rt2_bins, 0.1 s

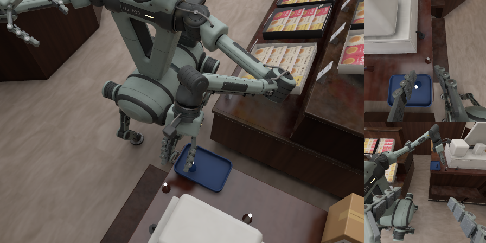R 415 -76 1103, -6 81 -59, 98 -5 -17, 116. L 541 379 921, 44 4 -90, 18 -98 5, 51. Camera 811 544 1623, -47 -25 -85, -46 89 0

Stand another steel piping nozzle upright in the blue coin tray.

0 128 128 128 128 128 128 0 135 124 125 130 133 134 142
